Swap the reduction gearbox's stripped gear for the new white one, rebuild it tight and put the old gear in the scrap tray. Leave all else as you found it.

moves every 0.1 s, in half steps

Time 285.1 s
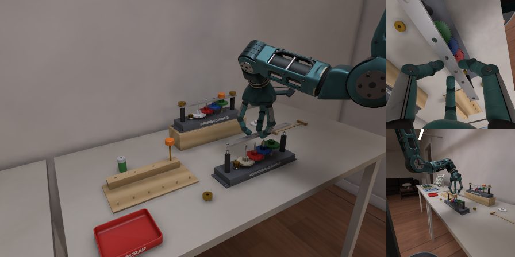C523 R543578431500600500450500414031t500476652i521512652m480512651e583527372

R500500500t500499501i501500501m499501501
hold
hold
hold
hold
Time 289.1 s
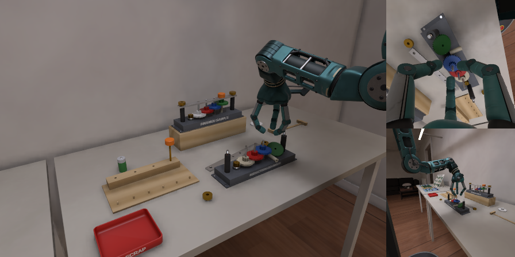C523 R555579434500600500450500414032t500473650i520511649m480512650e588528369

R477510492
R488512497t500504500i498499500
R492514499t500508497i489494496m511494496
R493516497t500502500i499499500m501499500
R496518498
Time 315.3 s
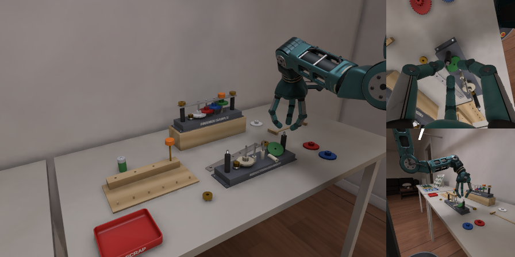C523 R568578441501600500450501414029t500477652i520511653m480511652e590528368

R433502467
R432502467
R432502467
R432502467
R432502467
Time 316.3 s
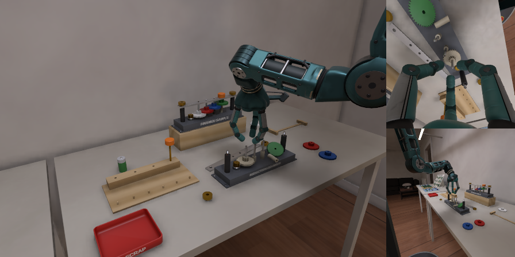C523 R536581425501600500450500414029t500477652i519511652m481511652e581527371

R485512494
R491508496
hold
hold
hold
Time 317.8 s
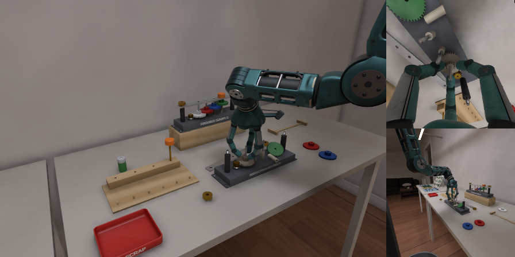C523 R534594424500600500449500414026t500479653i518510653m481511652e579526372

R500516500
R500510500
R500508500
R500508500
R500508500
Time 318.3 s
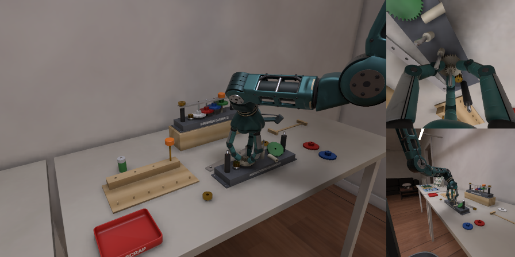C523 R534596424500600500449500414026t500479653i518510652m481511652e579526372

R500506500
R500506500
hold
Ri501500500
R500506500500500500500
Rt500503500i498499500m502499500
Rt500505500i496498500m504498500
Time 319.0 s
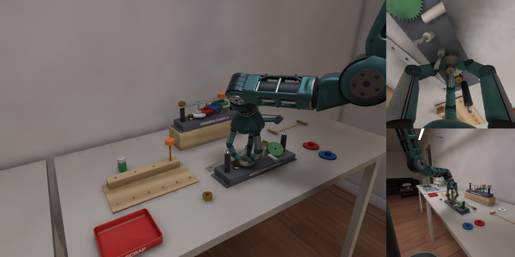C523 R534597424500600500449500414025t500480653i518510652m482510652e578526373

Rt500505500
Rt500505500i496498500m504498500
Rt500505500i496498500m504498500
Rt500505500i499499500m504498500
Rt500499500i501501500m504498500
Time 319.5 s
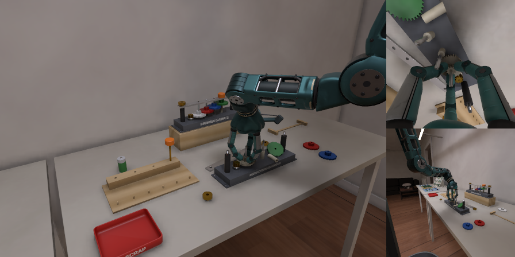C523 R534596424500600500449500414014t500486653i514508653m487508653e578526373

Rt500504498i495497498m504498498
R501506498t500510495i487492493m511493493
Rt500516491i480488488m518490488
Rt500517491i480488488m518490488
Ri481489488
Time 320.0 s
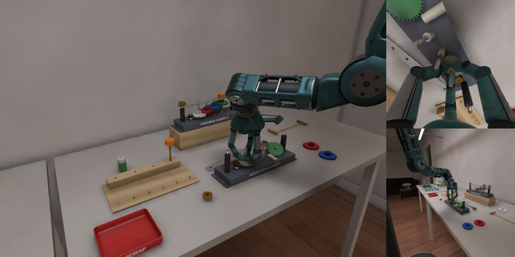C523 R534597424500600500449500414011t500487652i513507652m488507652e579526372

R501500498
R501496498
R500492500
R500490500
R501490498
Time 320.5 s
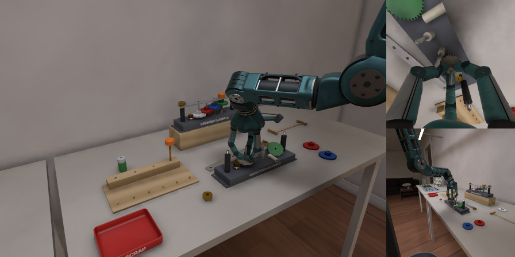C523 R534595424500600500449500414011t500487652i512507652m488507652e579526372

R500492500
hold
hold
hold
R500492500
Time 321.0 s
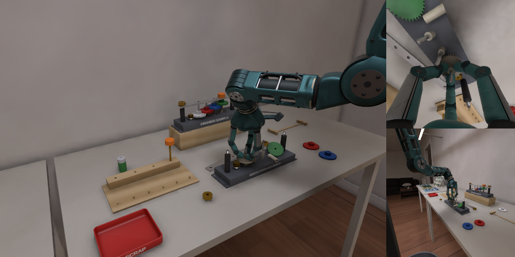C523 R534594424500600500449500414011t500487652i512507652m488507652e579526372

R500484500
R501482498
R500482500
R500482500
R500482500
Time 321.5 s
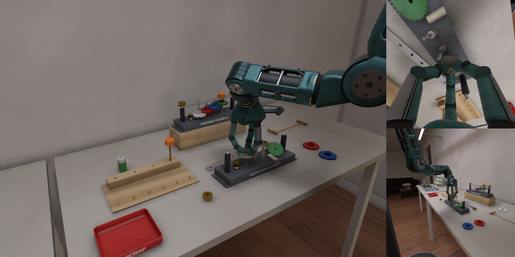C523 R534589424500600500449500414011t500487652i512507652m488507652e580526372

R500484500
R500482500
R500482500
R500482500
R500482500
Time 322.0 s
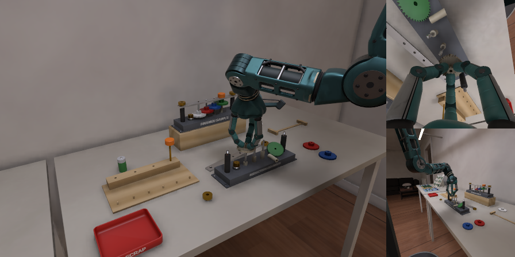C523 R534584424500600500449500414011t500487652i512507652m488507652e580527372

R500484500
R500484500
R500482500
R500482500
R499482502
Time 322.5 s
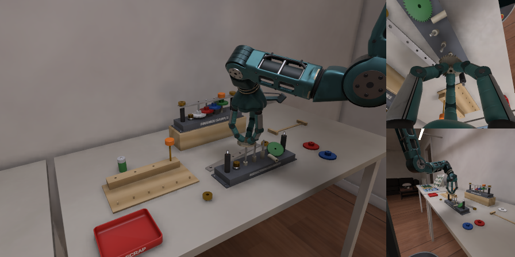C523 R534580424500600500449500414011t500487652i512507652m488507652e580527372

R500482500
R500484500
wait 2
R500500500
hold
R497498497500498500500
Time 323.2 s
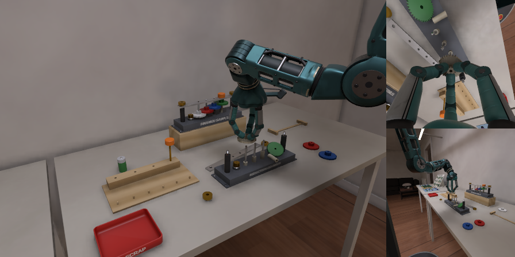C523 R534577424500600500449500414011t500487652i512507652m488507652e579526372

R484498482500488500500
R470498468500476500500i482488488m518489488
R464496461500472500500i482488488
R463496460500470500500i482488488
R463496460500470500500i482488488
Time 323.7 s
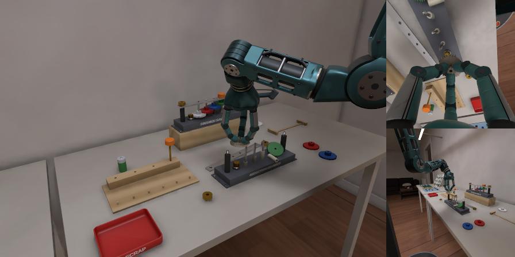C523 R526577416500600500468501405011t500487652i512507652m488507652e579527370

R464496461499470502500t500515492i482488488
R464496463499470502500i482488488
R462498462500472500500i482488488m518489488
R455498457500470500500i482488488
R448498454497470501500i482488488m518489488
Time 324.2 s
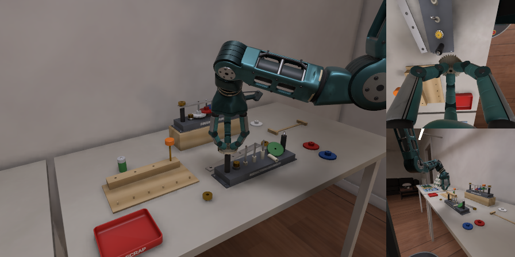C523 R516576405500600501495501400011t500487652i512507652m488507652e577526368

R445500455497470501500i482488488m518489488
R444500457500468500500i482488488m518489488
R447500456500468500500i482488488m518489488
R447498456499470502500i482488488m518489488
R445498455499470502500i482488488m518489488
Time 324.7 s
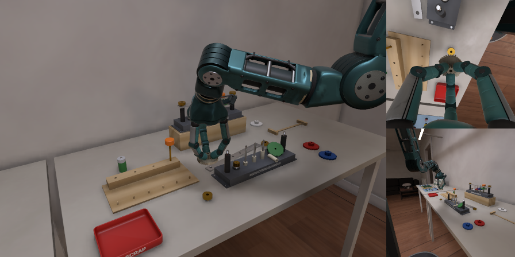C523 R501576393500600500524500403011t500487652i512507652m489507652e570525366

R445500455500470500500i482488488m518489488
R443500454499470502500i482488488m518489488
R444500452499470502500i482488488m518489488
R446500453500468500500i482488488m518489488
R446500458500468500500i482488488m518489488
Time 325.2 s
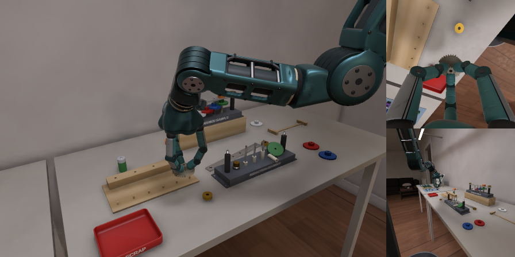C523 R486576380500600501551500414011t500487652i512507652m489507652e561522363

R444500459497472501500i482487488m518489488
R443500460497474501500i483487488m518489488
R441500464499474502500i483487488m518489488
R440500463499474502500i483487488m518489488
R440500463499474502500i483487488m518489488
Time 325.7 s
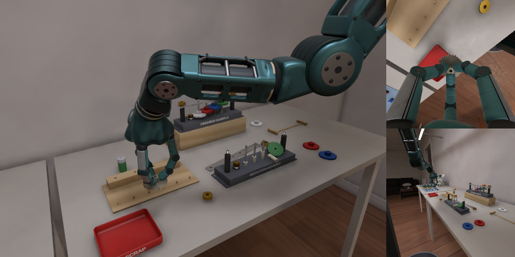C523 R472576370500600500569500428011t500487652i512507651m489507652e549516361

R440500463500474500500i483487489m518489488
R442502462500474500500i483487489m518489488
R446500464499476502500i483487489m518489488
R468500478499484502500i483487488m518489488
Ri483487488m518489488
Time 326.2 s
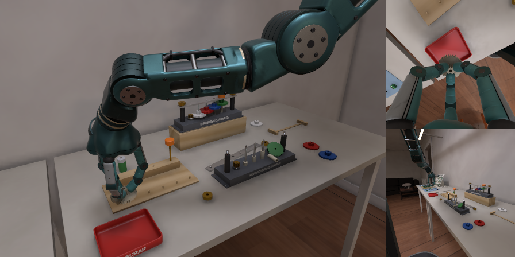C523 R457576360501600500584500446010t500487652i512507652m489507652e536506357

R500500500i483487488m518488488
Ri483487489m518488488
Ri483487489m518488488
Ri483487489m518488488
R500510500i483487488m518488488e502512501
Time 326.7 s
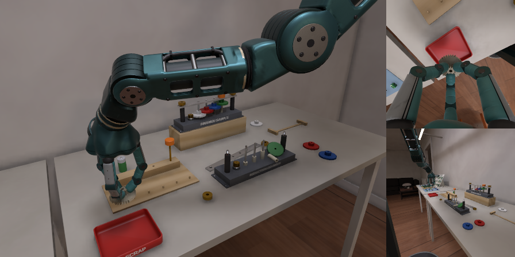C523 R456576360500600500585500447010t500487652i512507652m489507652e536506357

R502524501i483487488m518488488e502526501
R502538501i483487488m518488488e502538501
R500548500i483487489m518488488e498540499
R500552500i483487489m518488488e498540499
R498546499i483487489m518488488e500540500
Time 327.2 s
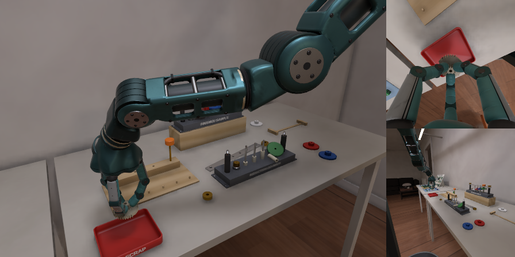C523 R457586360500600500585500447010t500487652i512507652m489507652e536515357

R500540500i483487488m518488488e500542500
R500540500i483487488m518488488e502542501
R500542500i483487488m518488488e500542500
R500534500i483487489m518488488e503544499
R500520500i483487489m518488488e504538500
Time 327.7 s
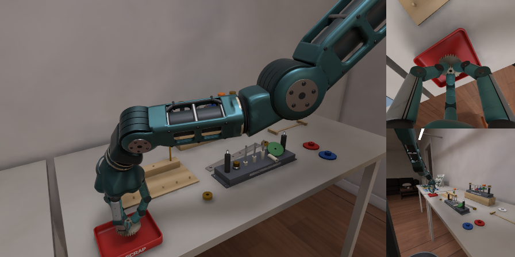C523 R457598360500600500585500447010t500487652i512507652m489507652e536527357

Ri483487489m518488488
Ri483487488m518488488
Ri483487488m518488488
Ri483487488m518488488
Ri483487489m518488488
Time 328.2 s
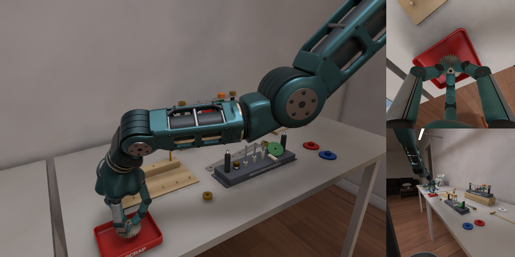C523 R457599360500600500585500447010t500487652i512507652m489507652e536529357

R500504500i483487489m518488488
R500510500i483486489m518488488
R502516501i483486488m518488488
R502518501i483486488m518488488
R500514500i484486488m518488488
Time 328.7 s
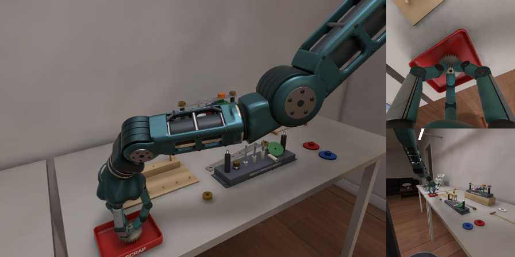C523 R457602360500600500585500447010t500487652i512507652m489507652e535529357

R500510500i484486488m517488488
R500506500i484486488m517488488
R500506500i484486488m518488487
R500504500i484486488m518487487
R500504500i484486489m517488488
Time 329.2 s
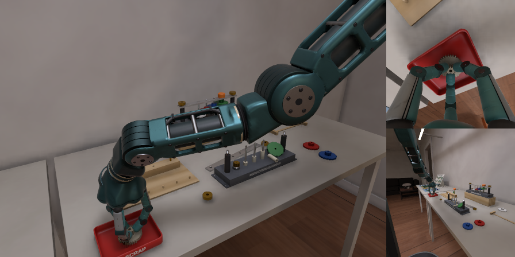C523 R457604360500600500585500447010t500487652i512507651m489507651e535528357

R500504500i484486488m517488488
Ri484486488m517487488
Ri484486488m517487488
Ri484486489m517487488
Ri484486489m517487488
Rt500508497i492493495m509493495
Rt500499500i499500500m501500500
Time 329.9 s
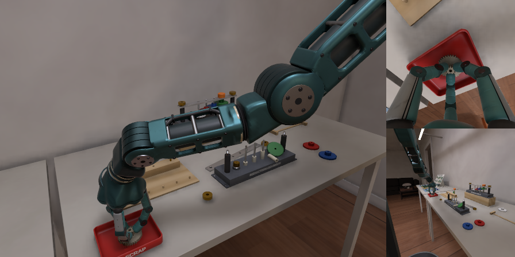C523 R457604360500600500585500447011t500486653i513507652m488507652e534528357

Ri501500500m499500500
Rt500499500i501501500m499501500
Rt500499499i501501499m499501499
Rt500498499i502501499m498501499
Rt500492500i506503500m494504500
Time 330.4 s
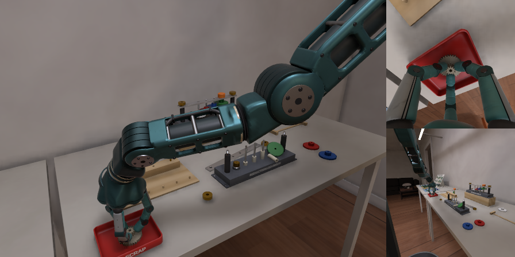C523 R457604360500600500585500447017t500483652i515509651m486508651e534528357

hold
hold
Rt500499500
hold
hold
R500484500
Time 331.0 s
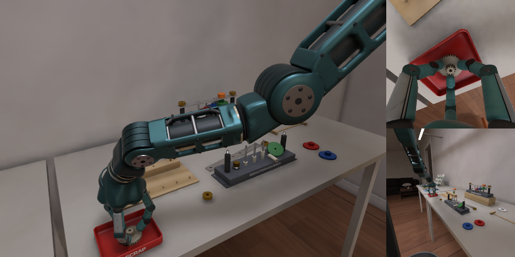C523 R457604360500600500585500447030t500477652i520512652m480511652e534528357

R499468502
R502460501
R505458504
R513450514500506500500
R523440527500510500500
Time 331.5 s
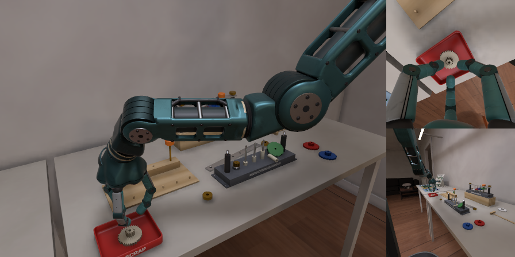C523 R458592362499600500583500444030t500477652i520512652m480511652e538531358

R532438533500512500500
R534440538501514498500
R539456547501516498500
R546474556501520498500
R550482562501520498500
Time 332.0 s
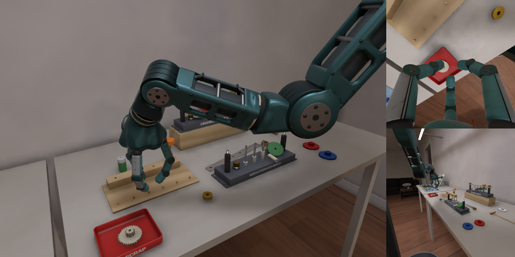C523 R469580375499600500574501432030t500477652i520512652m480511652e546537362

R549480564501520498500
R550480562500520500500
R550482561500520500500
R550482561501520498500
R550482562499520497500
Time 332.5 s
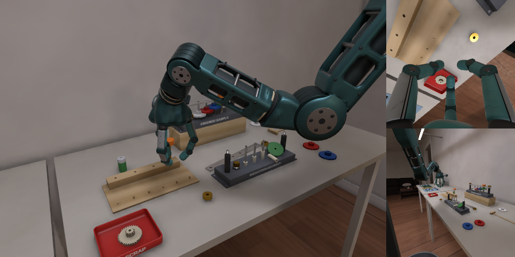C523 R481575390499600500561501421030t500477652i520512652m480511652e553541368

R550482562499520497500
R548480562501520498500
R548480562502520501500
R550482561500518500500
R554488558501518498500
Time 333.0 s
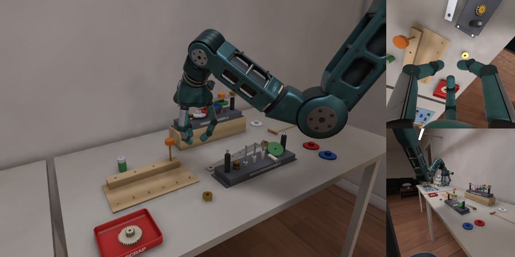C523 R496569408499600500544500410030t500477652i520512652m480511652e559543374

R556492557501516498500
R560494558501514498500
R560494558500514500500
R559494556500516500500
R561494556501516498500
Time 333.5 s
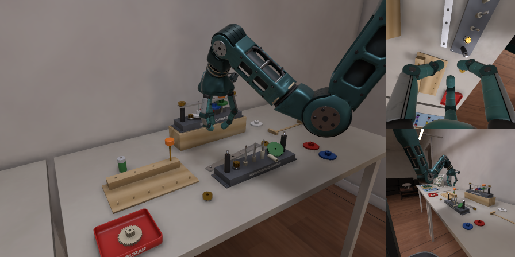C523 R512568424499600500531500405030t500477652i520512652m480511652e565545378

R558494557501514498500
R558494557501514498500
R558494557500514500500
R558494557500516500500
R560494558503516499500
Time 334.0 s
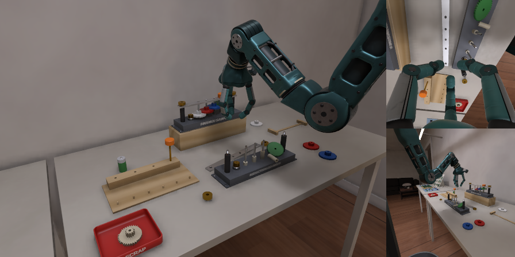C523 R528566440500600499517500401030t500477652i520512652m480511652e570545384

R560494558503514499500
R561494556500514500500
R561496556500514500500
R558496557501516498500
R553494553501514498500
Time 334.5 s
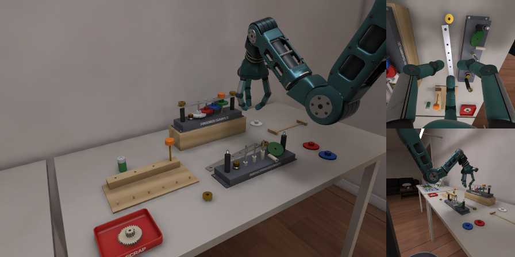C523 R544565455500600500503500400030t500477652i520512652m480511652e574544391

R533496534
R512498512
hold
R499500497500502500500
hold
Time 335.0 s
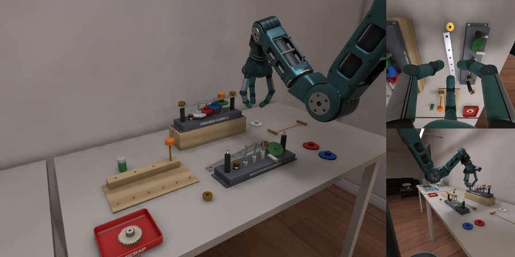C523 R547564458500600500501500400030t500477652i520512652m480511652e575543393

hold
R517498527500504500500
R533496551500506500500
R539496562500508500500
R541496563502510501500
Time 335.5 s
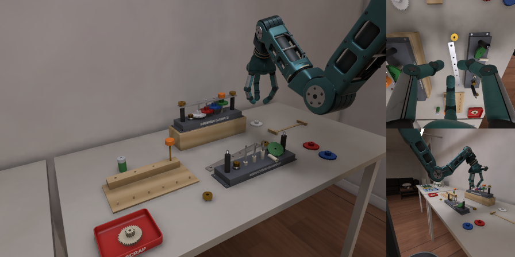C523 R553564469500600499496499400030t500477652i520512652m480511652e576541399

R539496562503510499500
R537494561503508499500
R528496566500506500500
R519500573500504500500t500499500m499500500
R513502577
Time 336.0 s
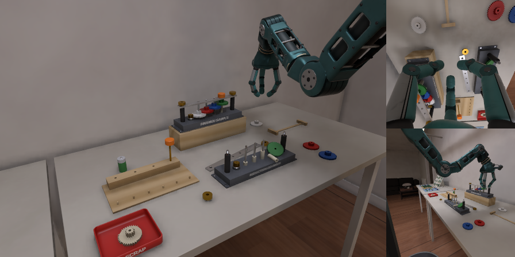C523 R561563485500600499490499400030t500477652i520512652m480511652e577534411

R511504576502502501500
R512502575502504501500
R512502575
R511500576503502499500
R508502577503502499500i501501500m499500500
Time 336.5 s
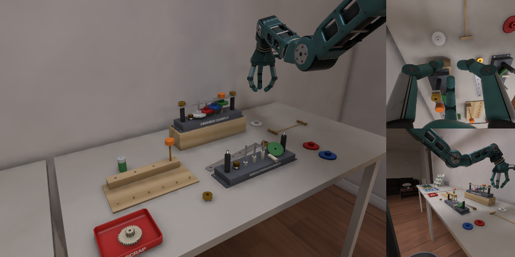C523 R564564508500600499488499401031t500476652i520512652m480512652e577521426

R510502574
R510502569502502501500
R506500548
R502498520
hold
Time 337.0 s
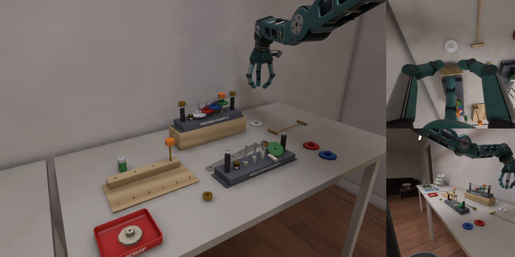C523 R566565520500600499487499401032t500476652i521512652m479512652e577503438

hold
hold
R500500500500502500500
R500502500500510500500
R501502498500516500500t500501500i499499500m501500500
